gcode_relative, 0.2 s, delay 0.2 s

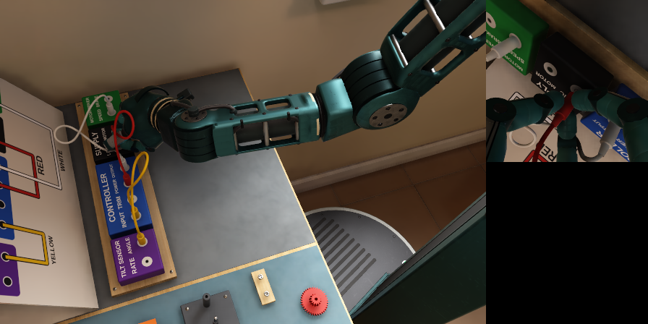R 461 368 66, 50 36 -78, -82 47 -31, 9, tips 0 -12 151, 12 7 152, -10 6 151. Base. Camera -5 544 757, 35 -39 -85, -68 -73 6

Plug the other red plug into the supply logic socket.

G91 G1 X0.5 Y-0.2 Z-0.1 A-2.3 B3.2 C0.0 S0.0
M100 (thumb) 0.0 -5.9 3.9
M100 (index) 7.9 4.4 6.0
M100 (middle) -7.5 4.0 6.0
